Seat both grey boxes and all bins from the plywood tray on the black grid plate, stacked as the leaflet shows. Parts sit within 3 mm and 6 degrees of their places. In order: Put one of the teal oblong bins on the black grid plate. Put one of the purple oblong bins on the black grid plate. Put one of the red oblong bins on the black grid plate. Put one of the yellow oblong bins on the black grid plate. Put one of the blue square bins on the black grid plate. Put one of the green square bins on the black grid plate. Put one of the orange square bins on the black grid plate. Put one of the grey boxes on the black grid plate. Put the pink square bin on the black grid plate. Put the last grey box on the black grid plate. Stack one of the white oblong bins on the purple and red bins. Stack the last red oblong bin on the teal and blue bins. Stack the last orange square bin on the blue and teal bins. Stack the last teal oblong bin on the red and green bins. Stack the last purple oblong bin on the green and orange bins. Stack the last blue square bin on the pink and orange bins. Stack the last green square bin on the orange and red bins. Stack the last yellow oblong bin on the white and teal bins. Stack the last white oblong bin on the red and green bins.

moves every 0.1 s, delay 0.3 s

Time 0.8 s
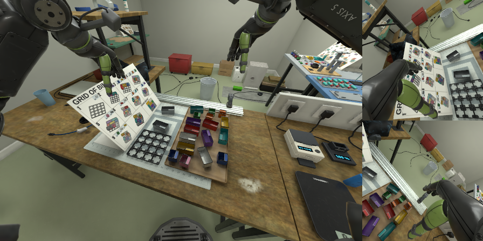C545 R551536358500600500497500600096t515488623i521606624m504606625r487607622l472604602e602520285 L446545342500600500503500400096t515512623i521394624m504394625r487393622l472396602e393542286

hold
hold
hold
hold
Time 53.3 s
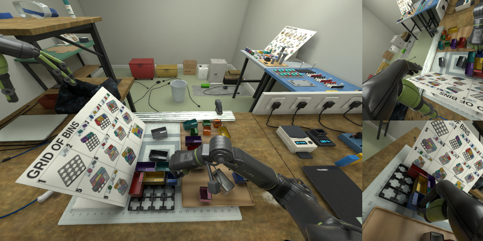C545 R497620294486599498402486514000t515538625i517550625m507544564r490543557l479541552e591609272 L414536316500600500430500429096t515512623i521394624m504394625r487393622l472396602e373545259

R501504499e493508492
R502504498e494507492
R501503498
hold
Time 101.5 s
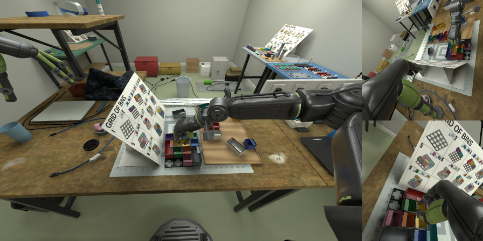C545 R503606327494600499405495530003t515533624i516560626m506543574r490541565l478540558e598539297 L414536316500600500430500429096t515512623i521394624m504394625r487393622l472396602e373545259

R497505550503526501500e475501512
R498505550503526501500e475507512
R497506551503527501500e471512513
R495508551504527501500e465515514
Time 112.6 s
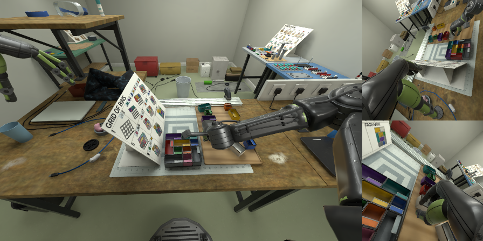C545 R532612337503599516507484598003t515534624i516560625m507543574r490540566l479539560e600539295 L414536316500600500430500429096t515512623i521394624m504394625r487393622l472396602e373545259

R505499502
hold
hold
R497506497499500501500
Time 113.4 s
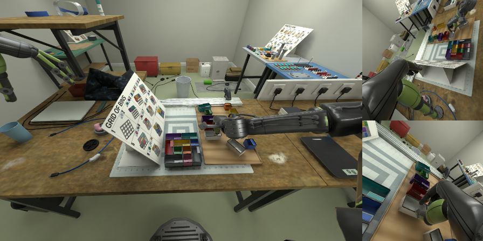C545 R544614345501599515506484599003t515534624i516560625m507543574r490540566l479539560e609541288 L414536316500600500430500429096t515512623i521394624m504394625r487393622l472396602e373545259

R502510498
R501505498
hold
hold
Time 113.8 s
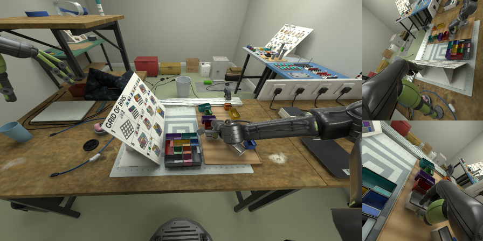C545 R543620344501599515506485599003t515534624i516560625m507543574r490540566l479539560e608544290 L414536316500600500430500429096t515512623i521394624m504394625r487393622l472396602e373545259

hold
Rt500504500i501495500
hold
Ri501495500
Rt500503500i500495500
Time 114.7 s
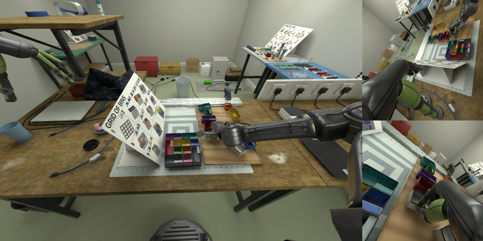C545 R543622343501599515506485599000t515538624i516554626m507543574r490540566l479539560e608546290 L414536316500600500430500429096t515512623i521394624m504394625r487393622l472396602e373545259

R498481499t501507497i502492497m500500497r500500497l501500497e500488499
R492475498e495484502
R481473497500501500500t501508498i501493498m500500497r500500497e485483509
R469475496500501499500m500500497r500500497l500500497e474486517
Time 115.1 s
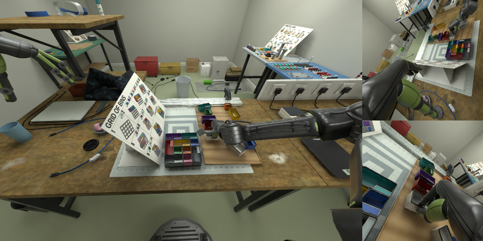C545 R543619343501599515506485599000t515538624i517552626m507543574r490540566l478539559e608545290 L414536316500600500430500429096t515512623i521394624m504394625r487393622l472396602e373545259

R458479495m500500497e463489523
R450485494500501499500m500500497r500500497e455489526
R446492493m500500497r500501497l500501498e447494526
R445497492500501499500e445499523
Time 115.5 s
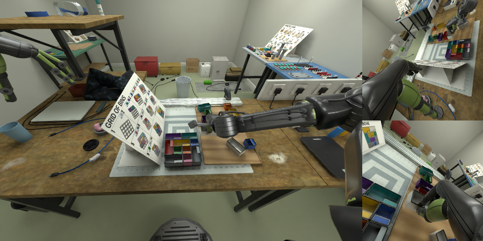C545 R532608343502599515507485599000t515539624i517552626m507543570r490540562l479539556e602538293 L414536316500600500430500429096t515512623i521394624m504394625r487393622l472396602e373545259

R445502492m500501498e442506520
R445507492501501499500m500501498r499501499l500501499e442510516 L502498498
R452509494e446509510
R464510496
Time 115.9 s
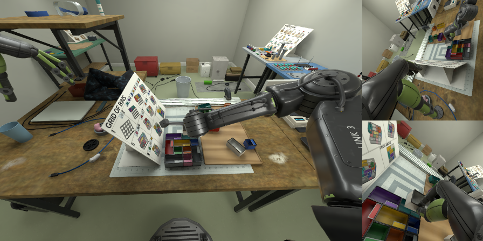C545 R509606340503599515508485598000t515539624i517551626m507543566r491541559l479540553e581535304 L414536316500600500430500429096t515512623i521394624m504394625r487393622l472396602e373545259

R479507498500500500500
R492503498
hold
hold
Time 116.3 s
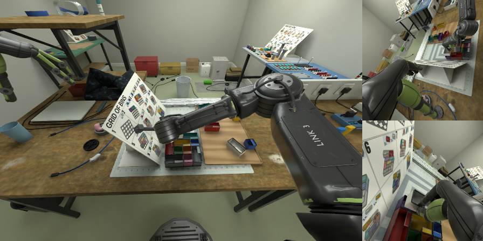C545 R490610339505599515509484598000t515539624i517551626m507544565r490541558l478541553e560539309 L414536316500600500430500429096t515512623i521394624m504394625r487393622l472396602e374545259

hold
R502500501501501498500
R503501503501501497500
R502501503500500497500
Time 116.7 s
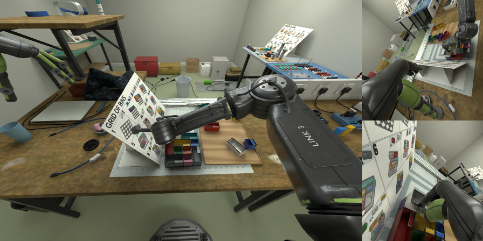C545 R489611338505599515509484598000t515539624i517551626m507544565r490541558l478541553e557540309 L414536316500600500430500429096t515512623i521394624m504394625r487393622l472396602e373545259

hold
R501501499
R501502498
R501503498
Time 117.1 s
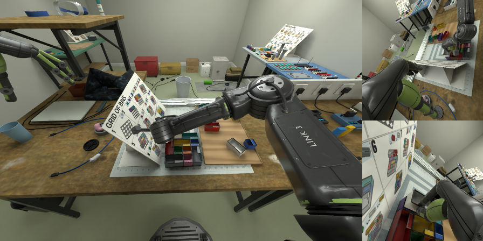C545 R490611340508598516509484598000t515539624i517551626m507544565r490541558l478541553e556540309 L414536316500600500430500429096t515512623i521394624m504394625r487393622l472396602e373545259

R501503499
R501502499
hold
hold
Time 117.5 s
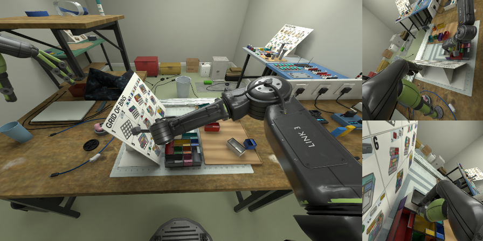C545 R490613340508598516509484598000t515539624i517551626m507544565r490541558l478541553e555541309 L414536316500600500430500429096t515512623i521394624m504394625r487393622l472396602e373545259

R501497500
R501495500
R501495499
R502497498
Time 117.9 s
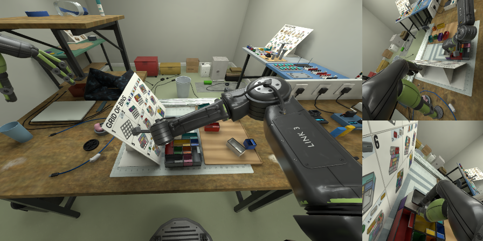C545 R490613340508598516509484598000t515539624i517551626m507544565r490541558l478541553e555541310 L414536316500600500430500429096t515512623i521394624m504394625r487393622l472396602e373545259

R502499498t502508497i501494498r500501499
R501501499
R501503499
R501503499
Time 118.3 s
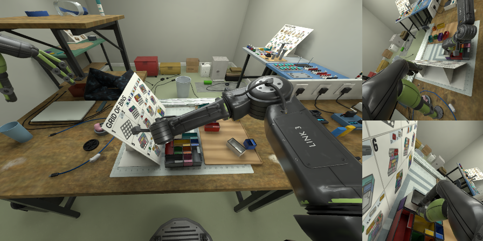C545 R490612340508598516509484598000t515539624i517551626m507544565r490541558l478541553e556541309 L414536316500600500430500429096t515512623i521394624m504394625r487393622l472396602e373545259

hold
hold
R501496498
R501494498
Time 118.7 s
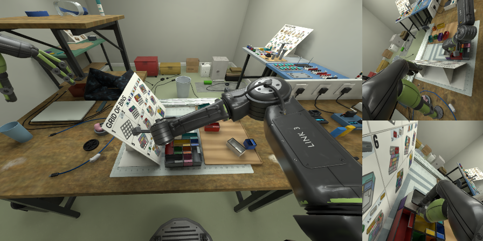C545 R490613340508598516509484598000t515539624i517551625m507544565r490542557l478541552e556541310 L414536316500600500430500429096t515512623i521394624m504394625r487393622l472396602e373545259

R502494499
R503497499
R502500498
R502502499
R501502499
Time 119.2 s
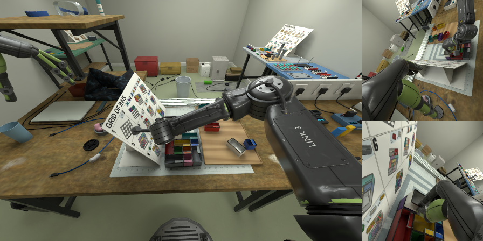C545 R490612339508598516509484598000t515539624i517551625m507544565r490542557l478541552e556541309 L414536316500600500430500429096t515512623i521394624m504394625r487393622l472396602e373545259

R501502500
R501502499
hold
hold
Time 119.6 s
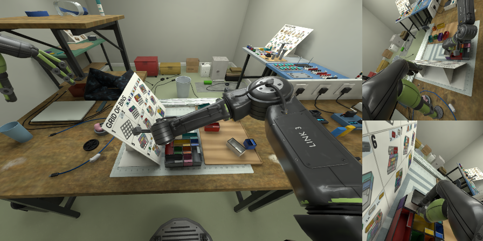C545 R490612339508598516509484598000t515539624i517551625m507544565r490542557l478541552e556541310 L414536316500600500430500429096t515512623i521394624m504394625r487393622l472396602e373545259

R501497499
R501495499
R501494499
R501494499e498494499
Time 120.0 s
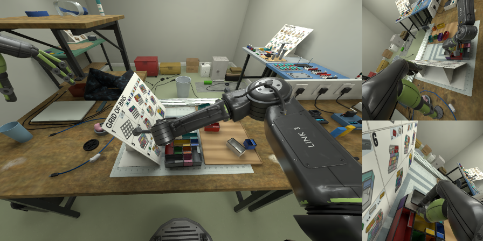C545 R490613339508598516509484598000t515539624i517551625m507544565r490542557l478541552e556542310 L414536316500600500430500429096t515512623i521394624m504394625r487393622l472396602e373545259

hold
R501498499
hold
hold
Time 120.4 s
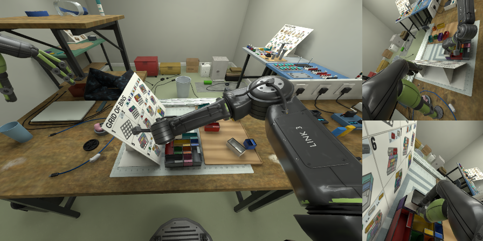C545 R490611339508598516509483598000t515539624i517551625m507544565r490542557l478541552e556540309 L414536316500600500430500429096t515512623i521394624m504394625r487393622l472396602e373545259

hold
R500499499500500498500
R499501499499500497500
R499502499
R500502499500500499500
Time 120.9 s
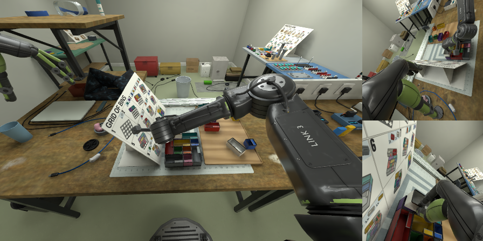C545 R490611339509598516509484598000t515539624i517551625m507544565r490542557l478541552e556539309 L414536316500600500430500429096t515512623i521394624m504394625r487393622l472396602e373544259

R501502499
R502502499
R502502499
R501500498
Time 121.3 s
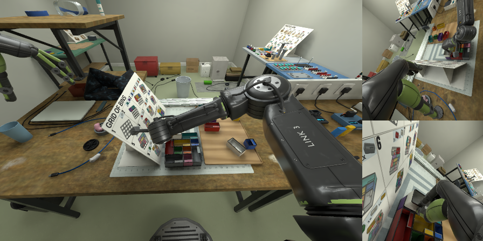C545 R490612339512598515508484598000t515539624i517551625m507544565r490542557l478541552e554540309 L414536316500600500430500429096t515512623i521394624m504394625r487393622l472396602e373544259

hold
hold
R501498500
R500496499
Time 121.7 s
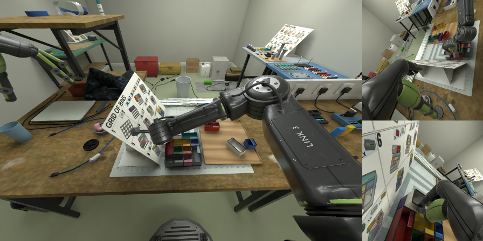C545 R490613339512598515508484598000t515539624i517551625m507544565r490542557l478541552e554541309 L414536316500600500430500429096t515512623i521394624m504394625r487393622l472396602e373544259

R500494499
R501494499
R502495499
hold
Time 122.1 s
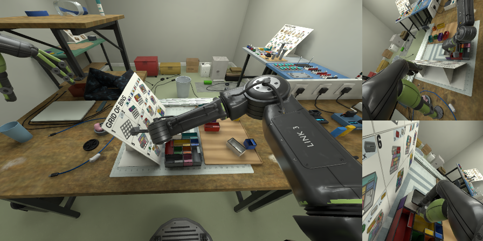C545 R490612339512598515508484598000t515539624i517551625m507544565r490542557l478541552e554540309 L414536316500600500430500429096t515512623i521394624m504394625r487393622l472396602e373544259

hold
R501499499
hold
R501500499500500499500
R501502499500499498500
R501502498
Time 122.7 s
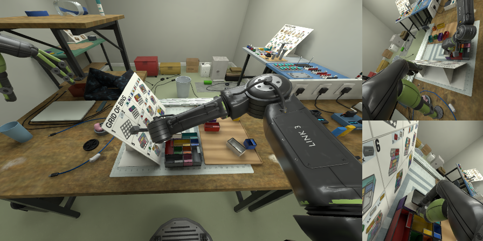C545 R490611339512598515508484598000t515539624i517551625m507544565r490542557l478541552e554539309 L414536316500600500430500429096t515512623i521394624m504394625r487393622l472396602e373544259

R501502498
R502503498
R502503498
hold
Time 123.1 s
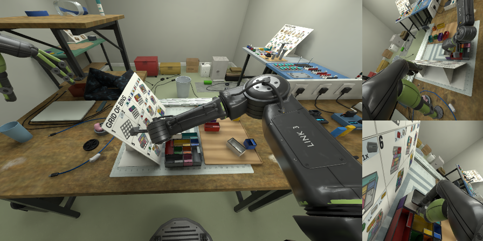C545 R490612339513598515507484598000t515539624i517551625m507544565r490542557l478541552e554540309 L414536316500600500430500429096t515512623i521394624m504394625r487393622l472396602e373544259

R501501499
hold
hold
R502499499
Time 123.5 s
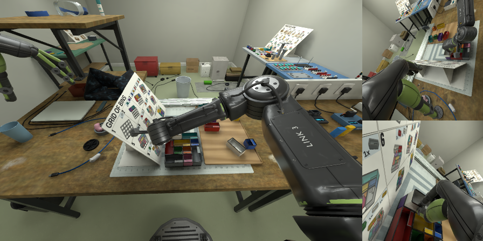C545 R490612339513598515507484598000t515539624i517551625m507544565r490542557l478541552e553540310 L414536316500600500430500429096t515512623i521394624m504394625r487393622l472396602e373544259

R502497499
R502496499
R501494499
hold
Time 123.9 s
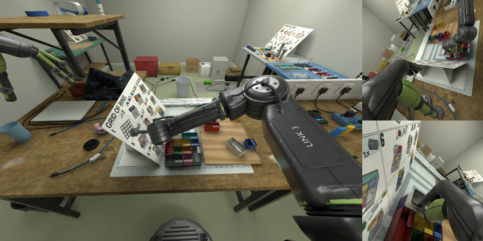C545 R490612339513598515507484598000t515539624i517551625m507544565r490542557l478541552e554540309 L414536316500600500430500429096t515512623i521394624m504394625r487393622l472396602e373544259

hold
hold
hold
R501500500
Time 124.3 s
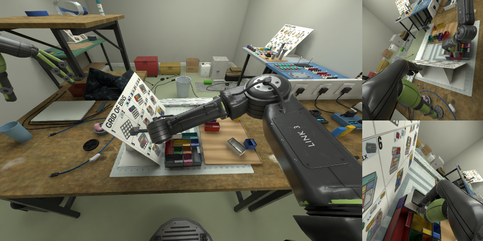C545 R490611339513598515507484598000t515539624i517551625m507544565r490542557l478541552e554540309 L414536316500600500430500429096t515512623i521394624m504394625r487393622l472396602e373544259

R501501500
R501502500
R501503499
R501503499
R501502499
hold
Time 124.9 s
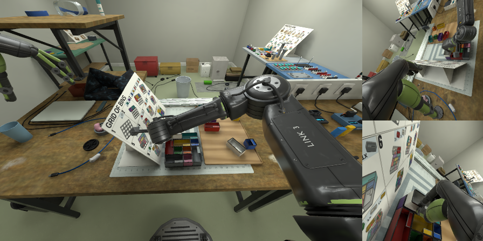C545 R490612339513598515507484598000t515539624i517551625m507544565r490542557l478541552e554540309 L414536316500600500430500429096t515512623i521394624m504394625r487393622l472396602e373544259

hold
R501499499t501507498i500497499
Rt500502500i500499500
R501498500t500499500i500501500
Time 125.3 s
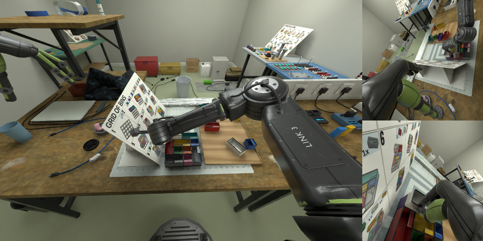C545 R490613339513598515507484598000t515539624i517551625m507544565r490542557l478541552e554541309 L414536316500600500430500429096t515512623i521394624m504394625r487393622l472396602e373544259

R501497499t500497500i500503501
Rt500495500i499504501
R501496498t500492500i499510500m500499504r500499504l500499502
R502491498t500497500i499507499m500500506l501498503
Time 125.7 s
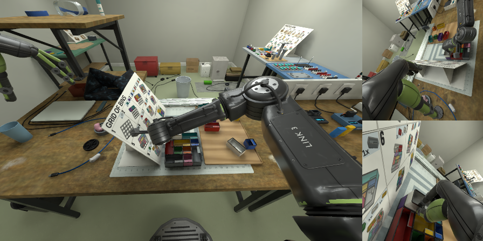C545 R490613339513598515507484598000t515538625i516552626m507544565r490542557l478541552e554541309 L414536316500600500430500429096t515512623i521394624m504394625r487393622l472396602e373544259

R502485499t500501500i500504499m500499507l501498503e500488498
R501482499t500502500m500500505r500500502l501498503e500487498
R502481500r500500502l500500502
R511483503500501501500m500500502r500500502l500500502
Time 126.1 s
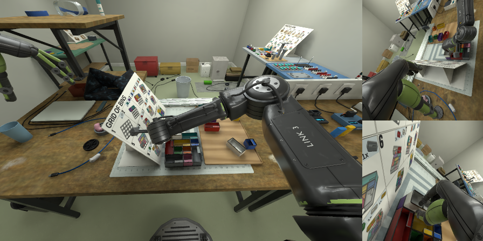C545 R490611339513598515507484598005t515531624i516559626m507544568r490541560l478540554e554540309 L414536316500600500430500429096t515512623i521394624m504394625r487393622l472396602e373544259

R522487508r500500502l500500502
R536494512500501502500r500500502
R548500516500501503500r500500502l500500502e547498494
R553505517500502504500e550500491
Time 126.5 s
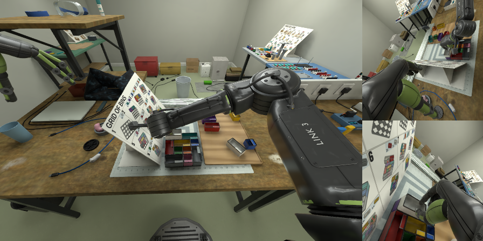C545 R492604340513598515508484598003t515533624i516560626m507543573r490541563l479539557e557535309 L414536316500600500430500429096t515512623i521394624m504394625r487393622l472396602e374545259

R552507518501502504500r500499501e547505489
R551511519501502503500r500499501e546509487
R552513521500501503500e542512485
R552514522500501503500e540511483
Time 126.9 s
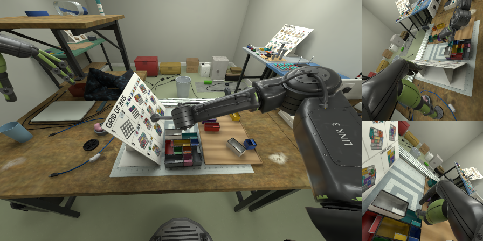C545 R510604347509598515510484598003t515533624i516560626m507543574r490541565l478538559e575534306 L414536316500600500430500429096t515512623i521394624m504394625r487393622l472396602e373545259

R551514521501502503500e534511483
R542513515501502503500e525510486
R530511510
R515505505
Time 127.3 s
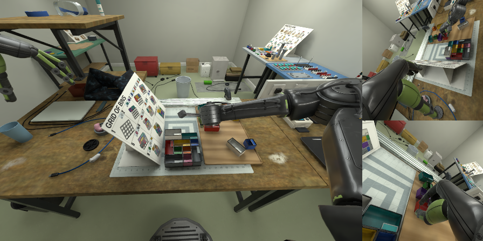C545 R531609356505599515513485598003t515533624i516560626m507543574r490540566l478539560e594538299 L414536316500600500430500429096t515512623i521394624m504394625r487393622l472396602e373545259

hold
hold
hold
hold
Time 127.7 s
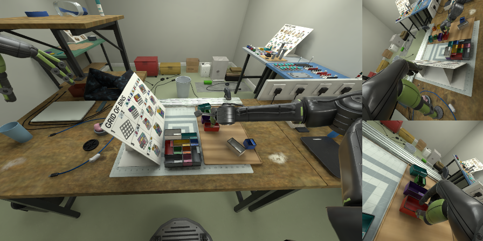C545 R544614361503599515515484598003t515533624i516560626m507543574r490540566l478539560e602542294 L414536316500600500430500429096t515512623i521394624m504394625r487393622l472396602e373545259

hold
R500504496500500501500
R500509493
R500511494
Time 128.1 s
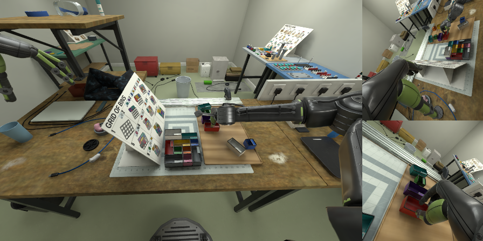C545 R544614361503599516515484598003t515533624i516560626m507543574r490540566l478539560e602542294 L414536316500600500430500429096t515512623i521394624m504394625r487393622l472396602e373545259

R500511498
R500510499
R501508498
R501504498
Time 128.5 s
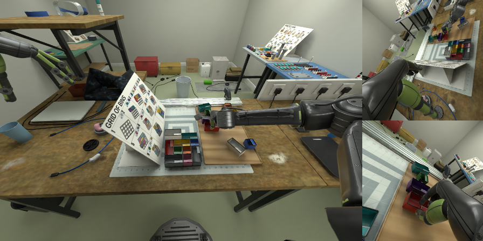C545 R544618359502599516515484598003t515533624i516560626m507543574r490540566l478539560e602544294 L414536316500600500430500429096t515512623i521394624m504394625r487393622l472396602e373545259

R501501499
hold
hold
Rt500505500i500495500
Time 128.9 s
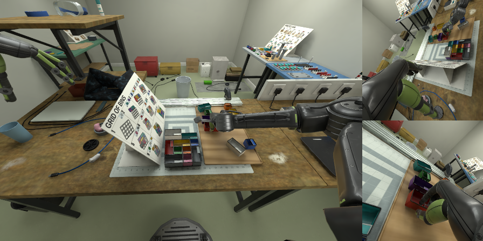C545 R544621359502599516515484598003t515533624i516560626m507543574r490540566l478539560e602546295 L414536316500600500430500429096t515512623i521394624m504394625r487393622l472396602e373545259

hold
Rt500505500i501494500
Rt500505500i501494500
R500498498t500505500
R498492497t500501499i500497499
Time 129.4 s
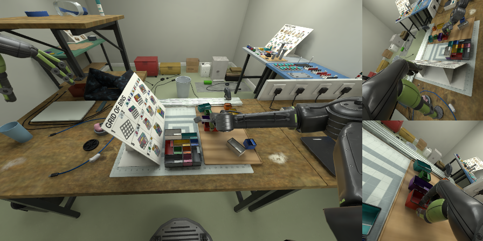C545 R544621359502599516515484598000t515537625i516556626m507543574r490540566l478539560e602546295 L414536316500600500430500429096t515512623i521394624m504394625r487393622l472396602e373545259

R494485495t501505498i501494498m500500499r500500499l501501499
R487478492t501507497i501492497m500500497r500500497l501500497e493486503
R480474488500499499500
R474474483500498499500m500500497r500500497l501500497
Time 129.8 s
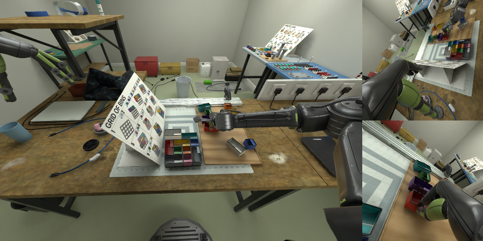C545 R543619359502599516515484598000t515539625i516553626m507543574r490540566l478539560e602546295 L414536316500600500430500429096t515512623i521394624m504394625r487393622l472396602e373545259

R469477479500498499500m500500497r500500497l501500497
R463485477500498499500m500500497e475489513
R460493476500497499500m500500497r500500497l500500498e467494516
R465499478e469498514
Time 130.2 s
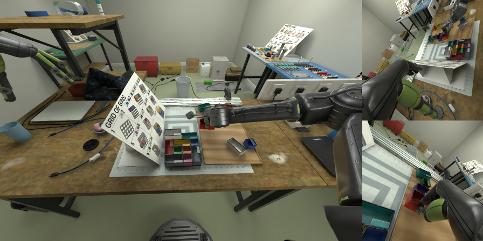C545 R533609353503599516513484598000t515540624i516553626m507543570r490540563l479539556e598539296 L414536316500600500430500429096t515512623i521394624m504394625r487393622l472396602e373545259

R473504481500498499500m500500497r500501498l500501499
R481507485
R487507489
R494504494m500501499r500501499l500501499
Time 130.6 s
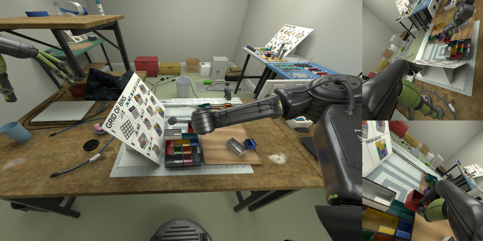C545 R518607344504599516510484598000t515540624i516553626m507543567r490540559l479539554e587537302 L414536316500600500430500429096t515512623i521394624m504394625r487393622l472396602e373545259

R499501498
hold
Rr499501499l500501499
R500499499500499499500
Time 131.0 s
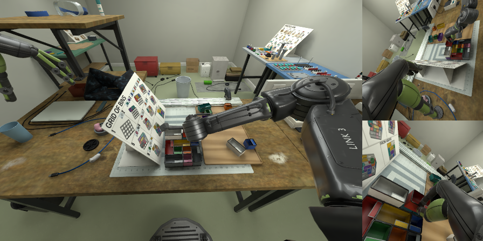C545 R512610341504599516509484598000t515540624i516553626m507544565r490541558l479540553e581539305 L414536316500600500430500429096t515512623i521394624m504394625r487393622l472396602e373545259

R498500497502498498500
R497502496504498498500
R498503497
R500504498502499499500
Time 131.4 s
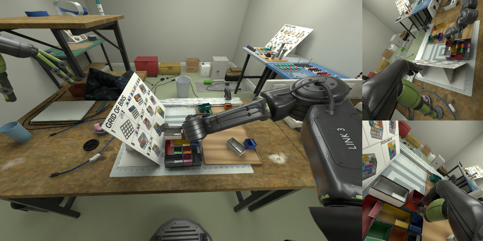C545 R512610341505599516508483598000t515540624i516553626m507544564r490542557l478542552e580539305 L414536316500600500430500429096t515512623i521394624m504394625r487393622l472396602e373545259

R501503498
R501502498500500500500
R501502499
R501503499
